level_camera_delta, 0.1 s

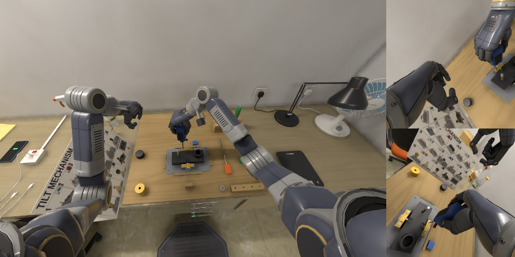R -59 530 423, 0 100 3, -100 0 -2, 35, tips 24 22 124, 20 73 125, 3 71 125, -14 68 121, -28 68 109. L -235 435 396, 0 100 0, -20 0 -98, 11, tips 18 -29 107, 17 -65 108, 7 -44 74, -10 -40 66, -22 -39 59. Base. Head -4 50. Camera 760, 0 77 64, 100 0 0

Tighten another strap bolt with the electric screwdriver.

R501498499500490500484t501536486i500479494m500487495r501497499l500500500 L500500499500500500499t500500500i500500500m500500500r500500500l500500500 B500500500
